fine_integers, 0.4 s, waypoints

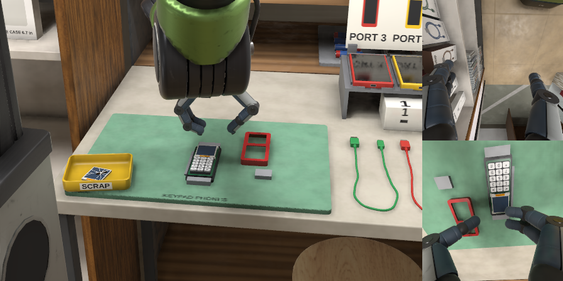R 537 -116 58, 1 0 -100, -7 100 0, 38, tips 0 -28 130, 12 27 131, -12 27 131. L 442 594 84, 0 0 -100, -100 0 0, 126, tips 0 75 145, 12 -74 147, -12 -74 147. Camera -428 -323 570, 86 19 -47, 21 -98 -1
53714,-11631,5752,-1153,31304,-49,3825,0,-2825,12956,1151,2709,13089,-1152,2711,13096,44210,59408,8432,22198,-22189,9,12610,0,7519,14543,1151,-7410,14652,-1152,-7410,14652

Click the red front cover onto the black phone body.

56961,-18485,6761,-1133,31327,-74,3833,0,-2875,12950,1151,2698,13078,-1151,2700,13085,44243,59384,8433,22210,-22201,0,12610,0,7520,14542,1152,-7410,14652,-1152,-7410,14652
